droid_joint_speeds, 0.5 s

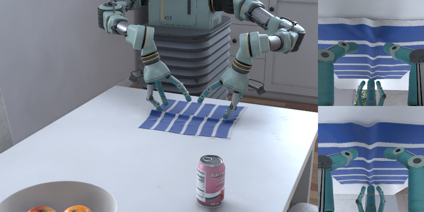R joints 85 -6 -93 52 -104 82 56, 568 152 42, -3 34 -94, -91 39 17, 82, tips 0 -34 147, 29 17 146, -69 39 147. L joints 66 53 -60 77 -122 107 23, 550 345 41, 3 -34 -94, 82 55 -17, 83, tips 0 34 147, 29 -17 147, -70 -40 147. Torso joints 252. Camera 2134 827 657, -86 -39 -34, -41 91 -1

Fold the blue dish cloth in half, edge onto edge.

[-0.07, -0.01, -0.02, -0.02, -0.02, -0.06, 0.02, 0.42, 0.000, 0.000, 0.000, 0.000, 0.000, 0.000, 0.000, 0.000, 0.000, -0.07, -0.01, 0.00, -0.03, 0.01, -0.08, -0.02, 0.42, 0.000, 0.000, 0.000, 0.000, 0.000, 0.000, 0.000, 0.000, 0.000, 0.000]
